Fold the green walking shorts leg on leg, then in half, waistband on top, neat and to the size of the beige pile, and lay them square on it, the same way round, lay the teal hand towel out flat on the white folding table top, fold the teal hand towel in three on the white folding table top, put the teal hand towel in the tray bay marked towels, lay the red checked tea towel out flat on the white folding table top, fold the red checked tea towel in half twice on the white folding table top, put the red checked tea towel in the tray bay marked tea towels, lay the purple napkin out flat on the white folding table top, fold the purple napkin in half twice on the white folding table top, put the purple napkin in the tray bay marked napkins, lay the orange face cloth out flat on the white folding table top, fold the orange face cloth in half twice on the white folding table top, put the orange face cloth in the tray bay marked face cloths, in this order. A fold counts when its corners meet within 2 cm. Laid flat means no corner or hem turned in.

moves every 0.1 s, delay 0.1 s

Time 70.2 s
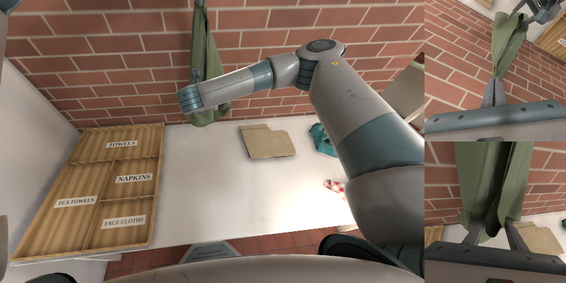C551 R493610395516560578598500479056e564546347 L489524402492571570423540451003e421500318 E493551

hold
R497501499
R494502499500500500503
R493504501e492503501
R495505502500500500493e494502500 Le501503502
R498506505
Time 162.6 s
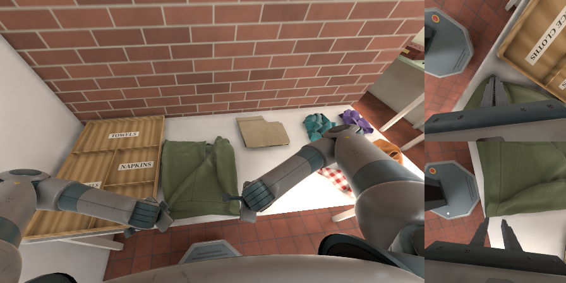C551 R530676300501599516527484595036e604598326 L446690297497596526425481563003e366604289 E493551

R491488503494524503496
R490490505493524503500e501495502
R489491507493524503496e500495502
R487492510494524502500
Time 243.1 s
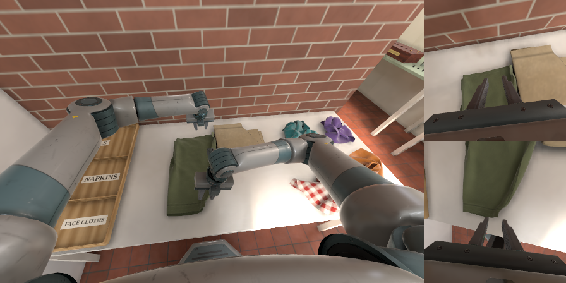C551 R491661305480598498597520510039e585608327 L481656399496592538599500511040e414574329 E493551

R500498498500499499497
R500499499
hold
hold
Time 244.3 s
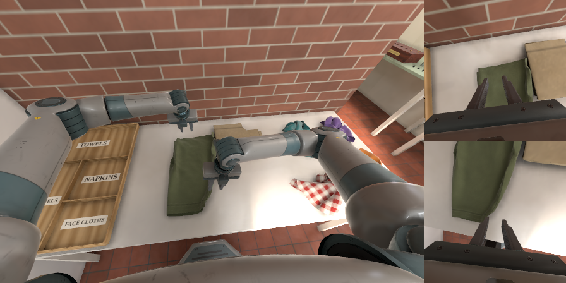C551 R502660316487599501599513511035e592602328 L460653392496594534599500511040e396571324 E493551

R531496546503500495500 L441494463494499500500e447492471
R527497546504500495500 L448494461495500500500e453493471
R522498544504500495497 L454495460495500500500e458493472
R518497544504500495500 L461495459494500500500
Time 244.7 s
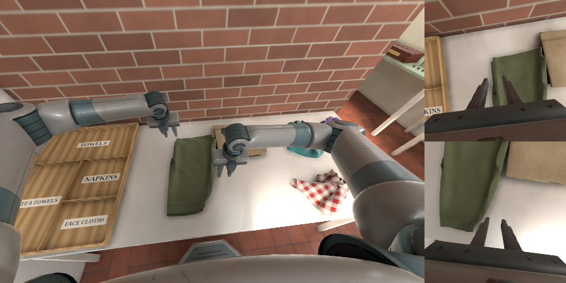C551 R512659332493600504599507512031e602594328 L440652379497596528599500511040e375568312 E493551

R514497545504501495500 L467496458494500500500
R508498546504501496500 L476497458494500499500
R503499548504501497500e490488510 L484498459494501500500
R499500550504500498500 L493499458494503500500
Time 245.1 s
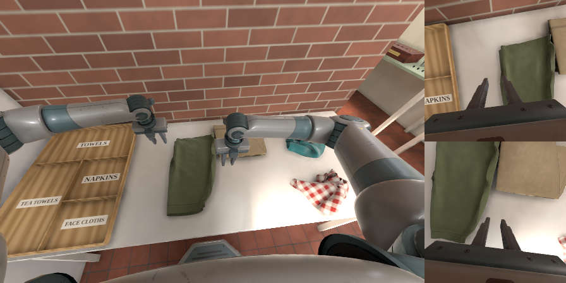C551 R515659345497600508599502511031e602591330 L432651368497597523599500511040e367567306 E493551

R497501551504500499503 L498501456494505500500
R495503552 L501502453494506500500e488499488
R493506552504500500495 L501504450494507500505e489499488
R492509553504500500500 L501505445494507500500
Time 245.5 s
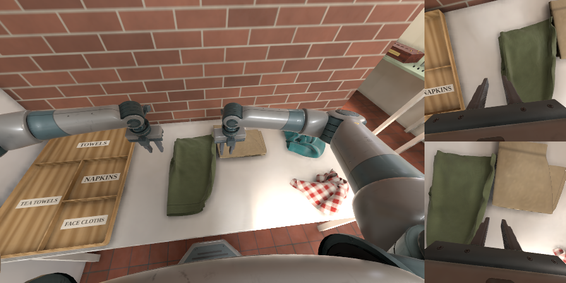C551 R514659361498599510599500511034e598588333 L431651355498598517600501506041e361566300 E493551

R491511554505500500500 L501506441494507500497
R487512555 L503508438494507500500
R483512556504500501500 L506509437494507500500
R480513556504500501500 L507512434493507500500e492509489
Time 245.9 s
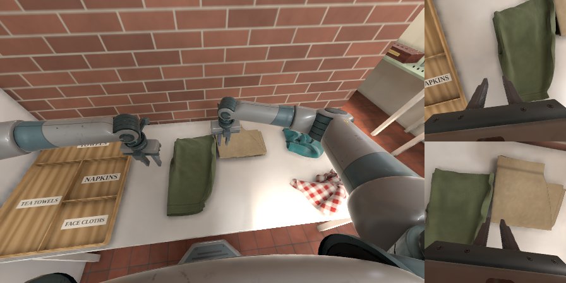C551 R511663378499599514599500511028e591588335 L432654337499599512600501498042e357567295 E493551

R478514557505500501503e457502511 L507514430493507500500e493510489
R475515559505500501500e449501511 L507514428493507500500
R473515559505500501496e442501510 L507512428494507500505
R474514552e443502508 L507510437495506500500
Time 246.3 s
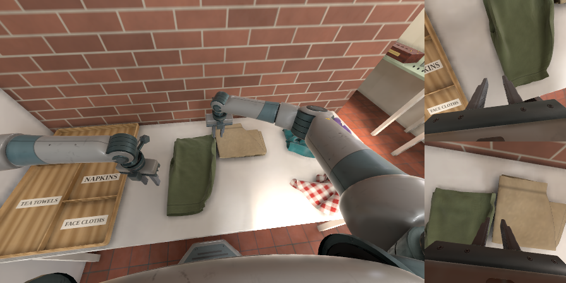C551 R504668397498599517599500511029e579589339 L434658316500600505600500491042e354570291 E493551

R479512541504500500500 L506508449496505500500
R486508526 L504505467497503500497
L503502482
hold
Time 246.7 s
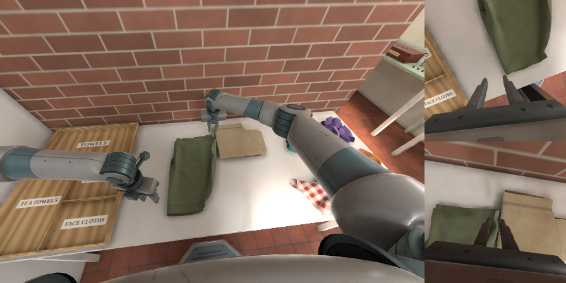C551 R498672409498598520599500511026e564589341 L436660301500600501599500485044e354574289 E493551

hold
hold
hold
hold
hold
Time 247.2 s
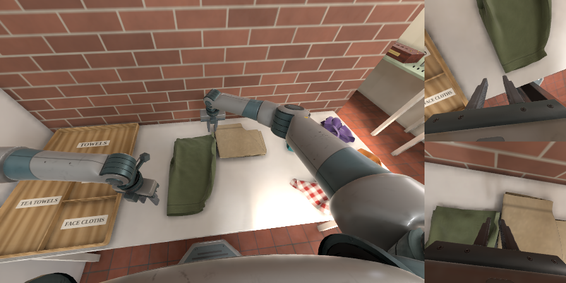C551 R497672410498598521599500511026e562589341 L436660300500600500599500485044e354575289 E493551

hold
hold
hold
R502498499 L502500499
L503500499
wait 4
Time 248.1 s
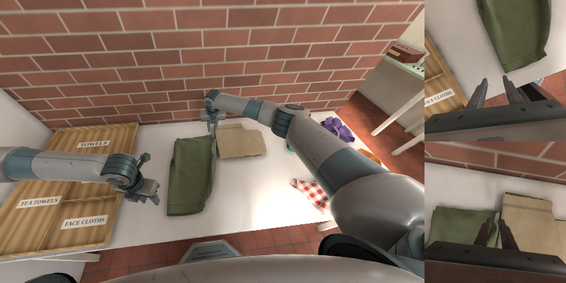C551 R497672410498598521599500511026e562589341 L436661300500600500599500485044e354575289 E493551

R501500499 L513502501500500500503
R502502499 L526504504500500500494
R502505499 L542508506
R502507499 L552511508500500501496
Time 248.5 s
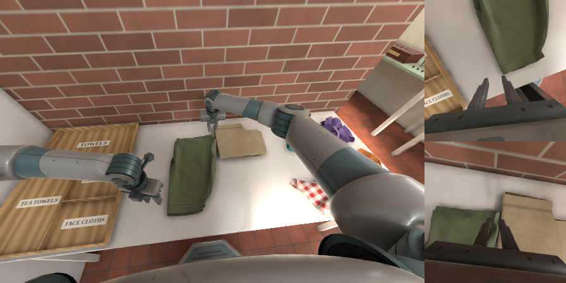C551 R498673410498598521599500511026e563590341 L442662301500600500599500485038e360578295 E493551

R502508499 L556513508e553522543
R502508499 L555514508500500500496e553521539
R502508498 L552513507500500500500e550519533
R502509498 L549513505e547519527
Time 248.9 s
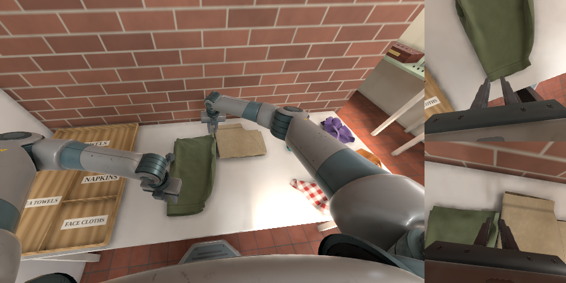C551 R498676410498598521599500511026e561591340 L458667304499600500599501485030e376585307 E493551

R501510499 L546511504500498500500e545518523
R501512499 L544510503500497500500
R501513499 L542509502500496499500
R501514499 L540507502500496499500
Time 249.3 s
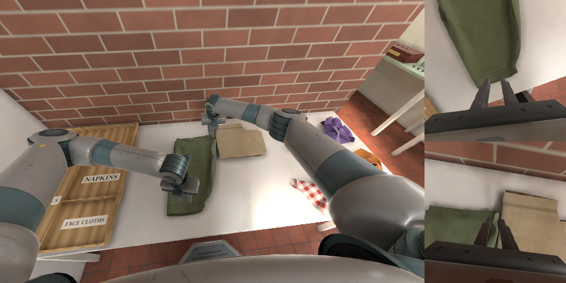C551 R498679410498598521599500511026e560593339 L472670305499600499599501488030e390591314 E493551

R500515499 L537507501500496500500
R499515499 L534506501501496500500
R499513499 L529505501501496500500
R499510500 L522504500
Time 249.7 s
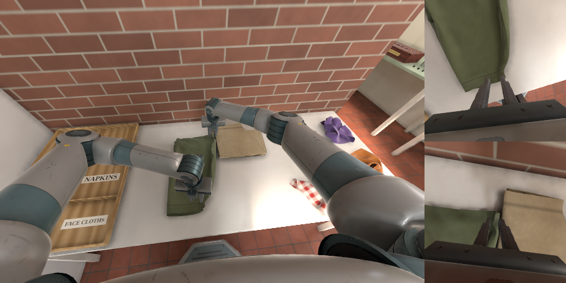C551 R498684410498598521599500512026e559595339 L482672306499600499600501492030e398594317 E493551

L513503500
hold
hold
hold
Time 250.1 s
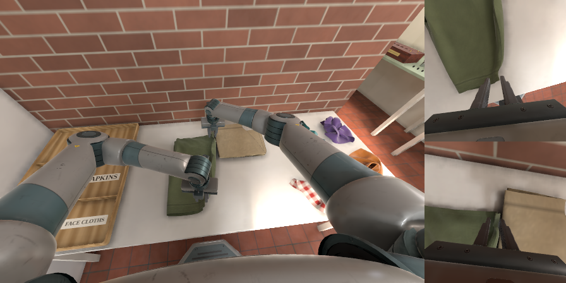C551 R498685411498598521599500511027e557596339 L486673306499600500600501493030e404597318 E493551

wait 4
L499499500
hold
hold
hold
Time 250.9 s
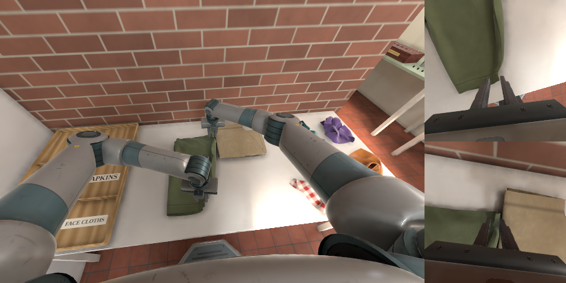C551 R498685411498598521599499511027e557596339 L486673307499600500600501493030e403597318 E493551

L501506499500498500500
L503512498500496500505
L505520497500494499500e503512495
L506524497500493499497
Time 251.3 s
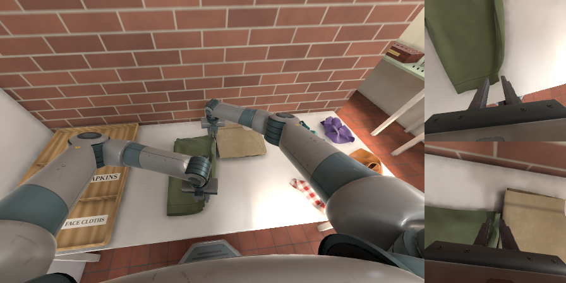C551 R498685411498598521599499511027e557596339 L487676306500600500600500497035e404599317 E493551

L504524498500494499500
L502523499500495500500
R499503500 L501521499
R499503501 L500519498
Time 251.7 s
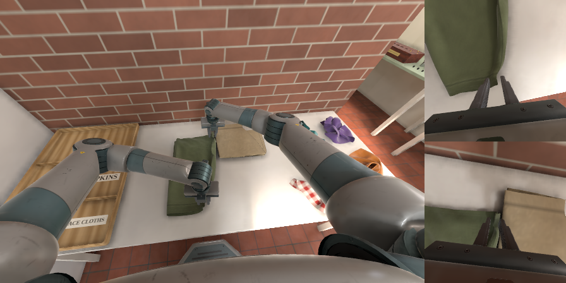C551 R498685411498598521599499511027e557596339 L488683306500600500600500502032e405602316 E493551

L500515498
R498503502 L500511498
L500507499
hold
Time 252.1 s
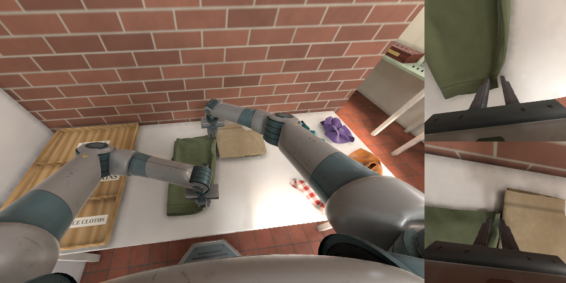C551 R497685411499598520599499511027e555596339 L488688306500600500600500503032e405606314 E493551

hold
L500500500
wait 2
R499503500501500502493 L499499500500500500492
R499503500501500502486 L498499499500500500484
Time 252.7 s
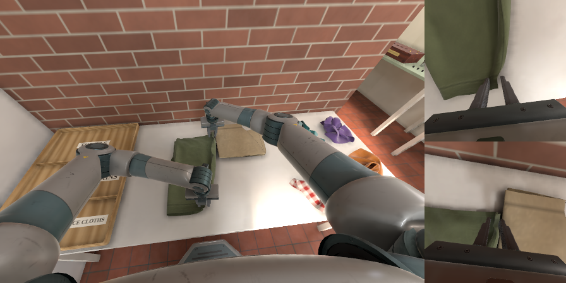C551 R497685411499598520599499511027e555596339 L488689306500600500600500503032e405606314 E493551

L497499499
R501499499500500501495 L496499498500500500493
hold
R500498499500500500495 L497499499500500500495
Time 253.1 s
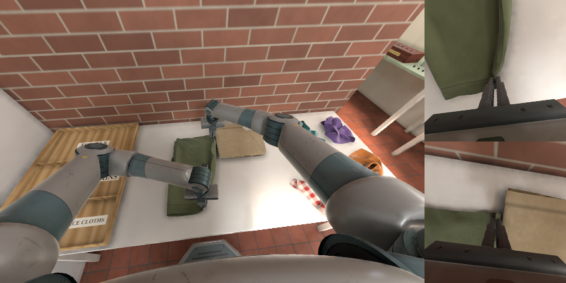C551 R497686411498598521599500511006e556596338 L487688305500600500600500503008e404606313 E493551

R500498499 L497500499
L497500499
L497500499
hold
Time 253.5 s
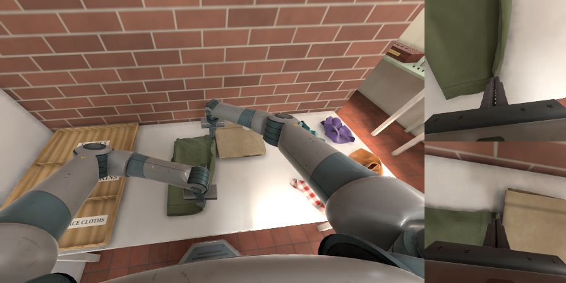C551 R497686411498598520599500511002e556596338 L486688305500600499600500503003e403606313 E493551

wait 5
R500499498
hold
hold
hold
R495490497501500500500 L498495499
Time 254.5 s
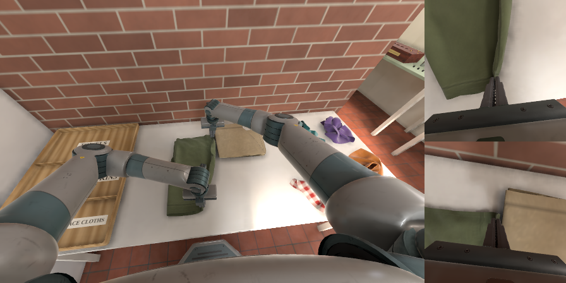C551 R497686411498598521599500511002e556596338 L486689305500600499600500503003e403606313 E493551

R490481496503500500500 L496490499
R483471496504500501500 L492484498
R479465496505500501500 L488480497
R475462496506500501500e498484506 L486477496e485484502
